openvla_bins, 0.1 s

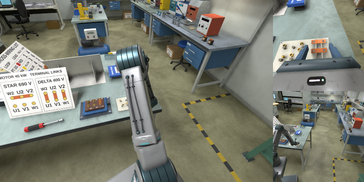R 30 45 948, -22 -9 97, 96 -18 21, 70. Base. Camera 722, 0 -73 -68

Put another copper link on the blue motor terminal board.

128 131 131 128 128 128 162 128 128 128
